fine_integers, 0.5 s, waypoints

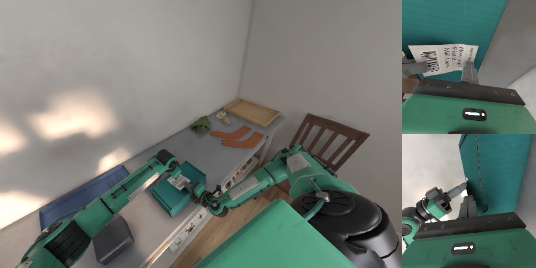R 514 -196 103, 93 28 -22, -21 -6 -98, 0. L 610 -173 99, 24 -20 -95, 94 29 18, 0. Base. Camera 128 -48 764, 67 -41 -62, -53 -85 0
51436,-19622,10336,-15180,11233,-8974,26,60977,-17325,9870,17077,22521,-183,0,0,0,0

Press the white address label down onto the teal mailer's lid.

51021,-19873,10371,-15185,11228,-8977,1526,60945,-17313,9688,17091,22540,-189,39,-10,4,3
